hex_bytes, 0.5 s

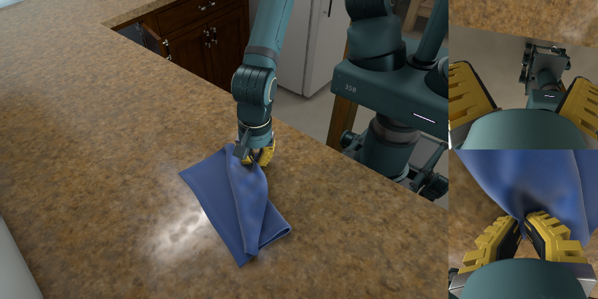R 25 535 493, 0 100 0, -98 0 22, 3. L 396 322 309, 0 100 0, -69 0 72, 87. Camera 550, -6 71 70, 100 9 0

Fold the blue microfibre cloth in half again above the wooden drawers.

8CF9AB4FF7FF7FD40CF948007FF800800800800009
